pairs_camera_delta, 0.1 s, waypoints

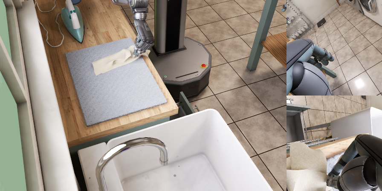R -31 -209 1520, -47 75 46, 74 62 -25, 0, tips 18 49 149, 20 61 149, 8 53 75, -11 49 67, -26 49 61. L 730 -387 1518, 3 68 74, -34 -68 64, 114, tips 18 13 147, 25 -124 148, 5 -124 149, -15 -125 145, -33 -123 122. Camera 1879, -3 -68 -73

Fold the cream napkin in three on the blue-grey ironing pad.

R: position x=+12 y=-9 z=-2 rotation rx=+1.7 ry=-4.5 rz=-0.5 thumb thumb_x=+1 thumb_y=+18 thumb_z=-6 index index_x=+3 index_y=-15 index_z=-6 middle middle_x=+0 middle_y=+1 middle_z=-1 ring ring_x=-1 ring_y=+2 ring_z=+0 little little_x=+0 little_y=+0 little_z=+0 | L: position x=+1 y=+0 z=+0 rotation rx=-0.1 ry=+0.0 rz=+0.0
